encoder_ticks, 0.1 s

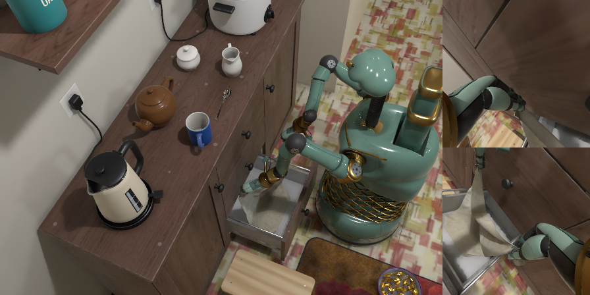R joints 122 4 57 115 75 48 -73, 342 38 415, -18 7 -98, 96 23 -16, 0, tips 12 34 106, 17 41 105, 2 39 106. L joints 130 8 -8 121 31 48 17, 445 312 405, 40 5 -91, -53 -80 -28, 0, tips 11 -36 106, 19 -39 104, 3 -42 107. Torso joints 178. Camera 16 1059 2068, 30 -46 -84, -90 -42 -10
3433,2096,2696,3358,2897,2592,1219,0,12,34,106,17,41,105,2,39,106,3524,2134,1963,3424,2402,2597,2244,0,11,-36,106,19,-39,104,3,-42,107,178

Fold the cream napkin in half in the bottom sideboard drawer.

3468,2141,2701,3386,2918,2591,1201,0,14,49,101,16,32,101,4,34,104,3588,2063,1980,3457,2541,2544,2212,0,14,-50,101,17,-31,102,4,-35,104,178
